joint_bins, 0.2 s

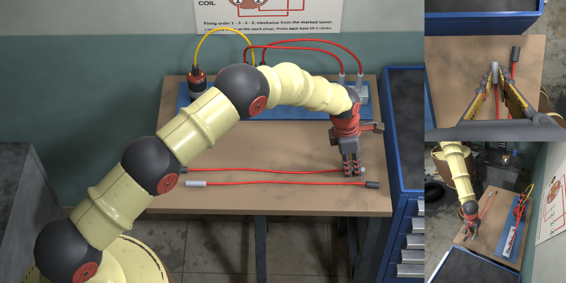R joints 58 67 1 69 -12 36 -131, 416 -682 953, -3 -17 -98, -99 14 1, 17. Torso joints 442. Camera -588 -288 2455, 61 -1 -79, -11 -99 -7

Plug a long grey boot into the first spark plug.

128 127 128 128 128 129 128 0 128
